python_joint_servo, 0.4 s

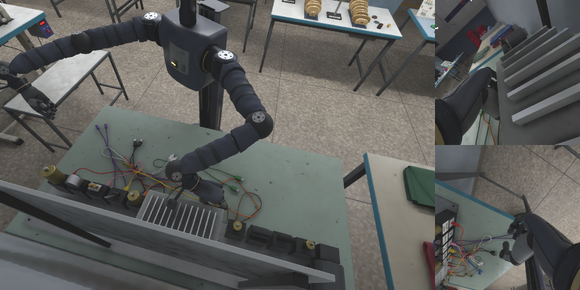R joints 86 29 -81 28 -66 98 -103, 657 -243 153, -24 91 -34, 9 -33 -94, 10, tips 18 29 107, 18 65 108, 6 43 74, -10 41 66, -22 40 59. L joints 92 63 -107 90 56 -113 141, 476 545 97, -3 25 -97, 43 -87 -24, 1, tips 18 -36 105, 19 -58 108, 7 -45 63, -10 -43 56, -22 -42 51. Torso joints 662. Base. Camera 683 678 862, -46 -34 -82, -65 76 5
right.servo_j([1.494, 0.499, -1.415, 0.488, -1.146, 1.711, -1.802])
right.gripper.move(0.010)
right.move_thumb(0.018, 0.029, 0.107)
right.move_index(0.018, 0.065, 0.108)
right.move_middle(0.006, 0.043, 0.074)
right.move_ring(-0.010, 0.041, 0.066)
right.move_little(-0.022, 0.040, 0.059)
left.servo_j([1.604, 1.108, -1.867, 1.565, 0.980, -1.966, 2.464])
left.gripper.move(0.001)
left.move_thumb(0.018, -0.036, 0.105)
left.move_index(0.019, -0.058, 0.108)
left.move_middle(0.007, -0.045, 0.063)
left.move_ring(-0.010, -0.043, 0.056)
left.move_little(-0.022, -0.042, 0.051)
torso.move(0.662)
base.move(0.000, 0.000, 0.000)

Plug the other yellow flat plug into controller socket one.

right.gripper.move(0.011)
right.move_thumb(0.017, 0.028, 0.106)
right.move_index(0.018, 0.066, 0.108)
right.move_middle(0.006, 0.044, 0.074)
left.servo_j([1.604, 1.109, -1.866, 1.573, 0.981, -1.971, 2.469])
left.gripper.move(0.007)
left.move_thumb(0.019, -0.031, 0.107)
left.move_index(0.018, -0.063, 0.108)
left.move_ring(-0.011, -0.042, 0.056)
left.move_little(-0.022, -0.041, 0.051)
